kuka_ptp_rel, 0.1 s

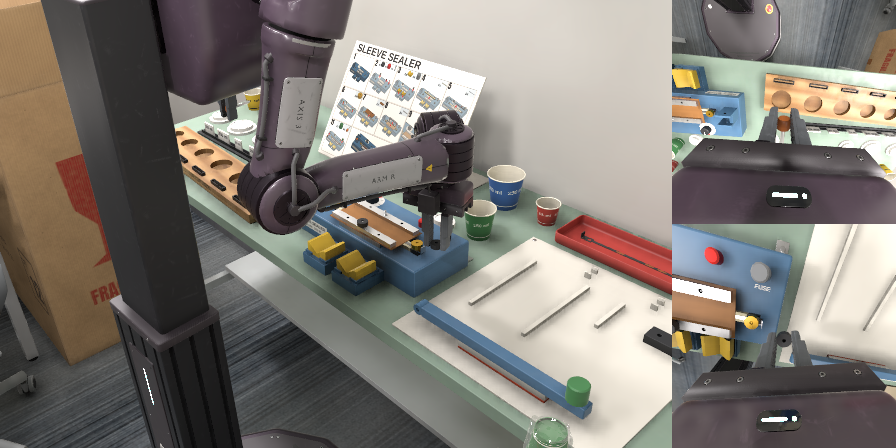R joints -18 -6 14 109 -68 -91 -142, 319 -213 108, 0 0 -100, 25 -97 0, 21. L joints 57 88 -85 140 -72 -21 135, 248 294 241, 0 0 -100, 5 100 0, 17. Torso joints 948. Base. Camera -479 -870 779, 56 65 -52, 73 -68 -6

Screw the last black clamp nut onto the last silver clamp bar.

R: PTP_REL {A1 1.04, A2 0.14, A3 -2.38, A4 -0.94, A5 -1.19, A6 -0.82, A7 -1.15}
R: GRIP(0.0)
L: GRIP(0.0)
